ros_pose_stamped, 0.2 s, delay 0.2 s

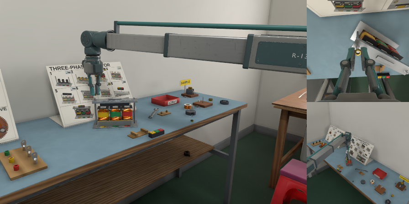R 943 284 161, 0 0 -100, -4 -100 0, 12. Base. Camera 43 772 384, 70 -66 -26, -68 -73 1
pose: {position: {x: 0.9431, y: 0.2840, z: 0.1608}, orientation: {x: 1.000, y: -0.018, z: 0.001, w: 0.000}}
gripper: {position: 0.0121}
base: {forward: 0.0000, left: 0.0000, turn_left: 0.000}

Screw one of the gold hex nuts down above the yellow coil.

pose: {position: {x: 0.9438, y: 0.2847, z: 0.1505}, orientation: {x: 1.000, y: -0.020, z: 0.000, w: 0.001}}
gripper: {position: 0.0000}
base: {forward: -0.0002, left: 0.0000, turn_left: 0.000}
